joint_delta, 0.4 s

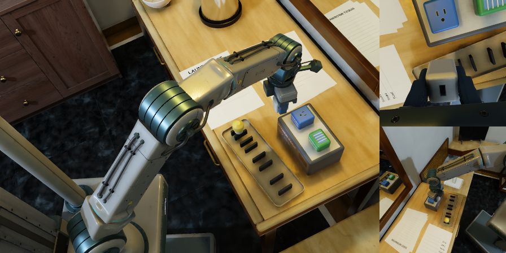R joints -31 40 13 78 -10 62 32, 525 377 215, 0 0 -100, 23 -97 0, 34. Torso joints 511. Camera 431 -236 1152, -15 51 -85, 99 1 -17

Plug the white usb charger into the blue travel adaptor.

R477519457458529516648466
